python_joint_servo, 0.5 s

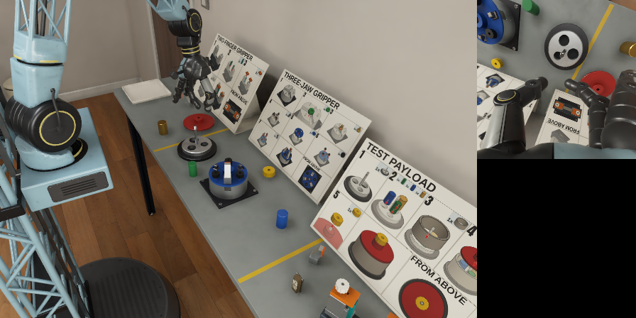R joints -26 16 -4 126 -15 38 -75, 540 139 178, 8 -17 -98, -32 93 -18, 31, tips 0 -29 176, 30 119 162, 0 26 178, -30 125 157. Torso joints 537. Camera 153 -910 784, 36 71 -61, 89 -45 0
arm.servo_j([-0.451, 0.274, -0.074, 2.205, -0.268, 0.670, -1.314])
arm.gripper.move(0.031)
arm.move_thumb(0.000, -0.029, 0.176)
arm.move_index(0.030, 0.119, 0.162)
arm.move_middle(0.000, 0.026, 0.178)
arm.move_ring(-0.030, 0.125, 0.157)
torso.move(0.537)

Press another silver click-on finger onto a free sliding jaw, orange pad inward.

arm.servo_j([-0.504, 0.356, 0.050, 2.117, -0.416, 0.711, -1.613])
arm.move_index(0.030, 0.124, 0.156)
arm.move_ring(-0.030, 0.125, 0.158)
